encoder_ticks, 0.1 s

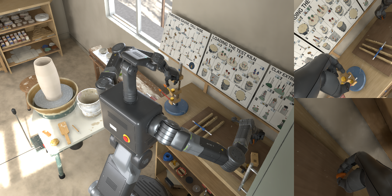R joints 51 55 -59 76 40 -56 33, 567 -464 57, -3 -20 -98, 98 -18 0, 9, tips 15 34 124, 24 57 126, 7 58 126, -10 40 60, -21 40 54. L joints 94 37 -73 127 70 -90 63, 386 60 319, 2 4 -100, -91 41 0, 15, tips 15 -26 124, 15 -69 125, 6 -43 74, -10 -40 66, -21 -39 59. Torso joints 382. Base. Camera -604 -685 1315, 53 51 -67, 69 -72 0
2632,2675,1378,2908,2504,1415,2424,9,15,34,124,24,57,126,7,58,126,-10,40,60,-21,40,54,3121,2464,1218,3487,2843,1023,2763,15,15,-26,124,15,-69,125,6,-43,74,-10,-40,66,-21,-39,59,382,0,0,2048

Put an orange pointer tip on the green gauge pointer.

2656,2687,1367,2923,2520,1398,2422,0,16,41,122,23,53,124,6,56,124,-10,41,58,-21,41,52,3121,2464,1218,3487,2843,1023,2763,15,15,-26,124,15,-68,125,6,-43,74,-10,-40,66,-21,-39,60,382,0,0,2048
